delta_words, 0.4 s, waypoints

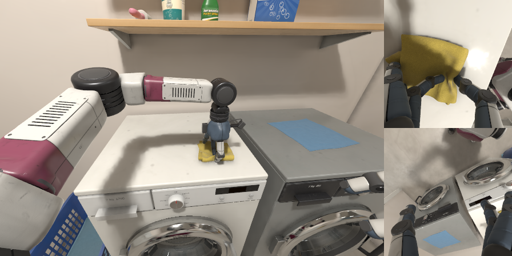R 283 161 67, 5 98 16, -95 0 32, 126, tips 0 -76 145, 23 103 129, 0 74 147, -23 103 129. L 87 344 424, 0 100 -1, 14 -1 -99, 17, tips 0 20 143, 23 -93 137, 0 -14 144, -23 -90 139. Camera 1211, 0 48 88, 100 0 0

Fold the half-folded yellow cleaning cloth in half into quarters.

R right 0t500500500i500500500m500500500r500500500 L left 1 down 1 away 5 tipaway 0 close 6t500496500i500507504m500502500r500503502
